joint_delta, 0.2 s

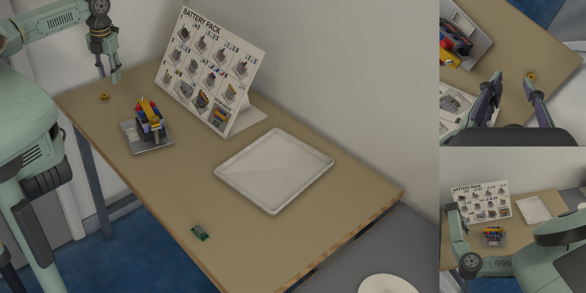R joints -78 110 89 88 70 92 -26, 688 294 136, 0 -1 -100, -27 96 -1, 41. Torso joints 619. Base. Camera -98 -732 925, 60 44 -67, 59 -81 0

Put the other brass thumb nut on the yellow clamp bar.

R512505541453495480297500 B500500500
